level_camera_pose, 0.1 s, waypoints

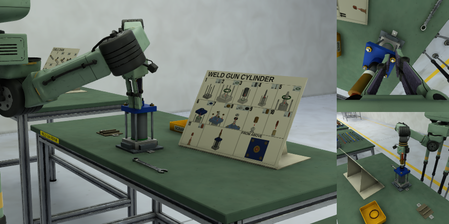R -107 237 1606, 3 99 15, -53 14 -84, 13. Base. Camera 408, 0 17 99, 100 0 0
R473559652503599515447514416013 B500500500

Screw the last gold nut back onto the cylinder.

R473559651502599514425511434009
